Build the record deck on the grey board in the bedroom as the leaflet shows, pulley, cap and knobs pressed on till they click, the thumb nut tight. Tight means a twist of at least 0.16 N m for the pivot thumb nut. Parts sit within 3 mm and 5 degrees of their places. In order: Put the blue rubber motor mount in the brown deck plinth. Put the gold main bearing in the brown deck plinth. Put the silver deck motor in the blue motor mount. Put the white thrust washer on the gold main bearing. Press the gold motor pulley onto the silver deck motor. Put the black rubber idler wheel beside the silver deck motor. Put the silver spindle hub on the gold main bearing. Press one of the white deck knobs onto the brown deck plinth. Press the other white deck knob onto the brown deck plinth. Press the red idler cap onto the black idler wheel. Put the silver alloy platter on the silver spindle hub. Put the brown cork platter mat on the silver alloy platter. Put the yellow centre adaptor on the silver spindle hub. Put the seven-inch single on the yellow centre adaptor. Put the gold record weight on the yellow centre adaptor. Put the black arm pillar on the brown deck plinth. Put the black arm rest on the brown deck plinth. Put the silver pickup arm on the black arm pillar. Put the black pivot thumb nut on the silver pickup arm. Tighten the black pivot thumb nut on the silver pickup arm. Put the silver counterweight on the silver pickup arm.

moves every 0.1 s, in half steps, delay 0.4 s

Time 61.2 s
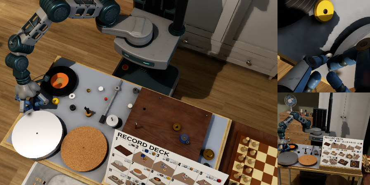C563 R378810390506591460475462411005t500497659i521500625m500521624r479500625e418716459

R500500498
hold
hold
hold
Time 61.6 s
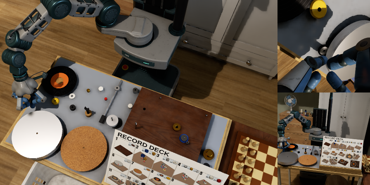C563 R378803390506591460475462411002t500499658i521500625m500521624r479500625e420712460

Rt500496501i502500504m500502503r497500504
Rt500475508i520500522m500513519r479500522
Rt500448510i558500532m500540534r439500531
Rt500421501i590500516m500557531r415500519
Rt500430493i585500496m500560517r420500499
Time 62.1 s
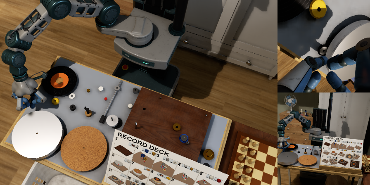C563 R378803389506591460475462411002t500500658i521500625m500521624r479500625e419712460

Ri555500484m500541503r446500484
Rt500480493i525500485m500523498r473500484
Ri509500492m500509498r488500491
hold
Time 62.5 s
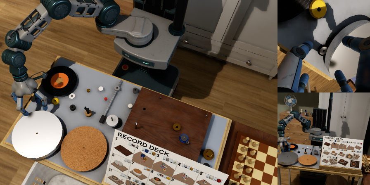C563 R378803389506591460475462411105t500438667i584500657m500561658r417500657e419712460

R500494500502504498500t500510499m500490499r497500498
R502482498503512496500t500512500m500488500
R503478496505520493500t500511500r499500499
R503486496510532489500t500511500m500490500
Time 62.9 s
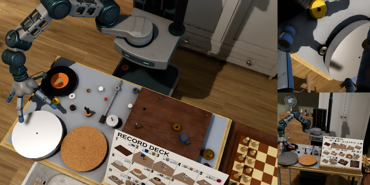C563 R378803389506591460475462411161t500407658i623500639m500593658r378500640e419712460

R501494496510540487500t500511500m500489500
R501498496510542485500t500511500m500490500
R500500498512542486500t500511500m500490500
R501500494512542486500t500511500m500490500
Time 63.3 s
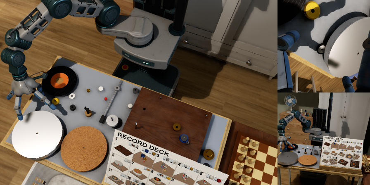C563 R378800389505592462464466413144t500419658i624500639m500582658r376500638e421711459

R503500494512542486500t500511500m500490500
R501500496510542485500t500511500m500490500
R501500496510542485500t500511500m500489500
R500500498512542486500t500512500m500489500
